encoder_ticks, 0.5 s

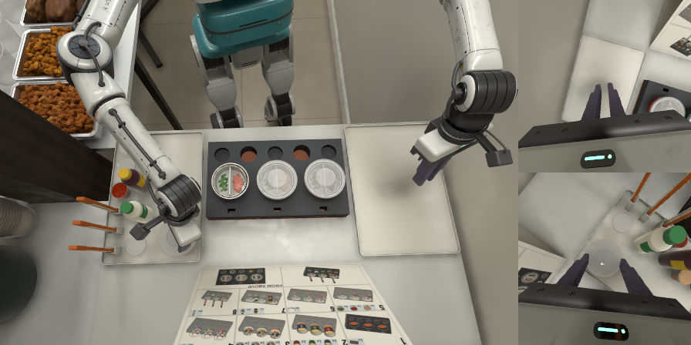R joints 99 28 -117 55 90 -80 103, 628 -362 58, 8 -33 -94, -97 -24 0, 75. L joints 106 18 -112 42 -75 77 -149, 694 239 167, 26 4 -97, 15 -99 0, 16. Torso joints 357. Camera 762 -165 807, -29 7 -96, 30 95 -2
3172,2367,717,2671,3071,1134,3218,75,3255,2254,774,2526,1194,2928,349,16,357

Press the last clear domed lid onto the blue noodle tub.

3134,2365,719,2644,3058,1164,3206,75,3254,2254,774,2525,1194,2928,349,16,357
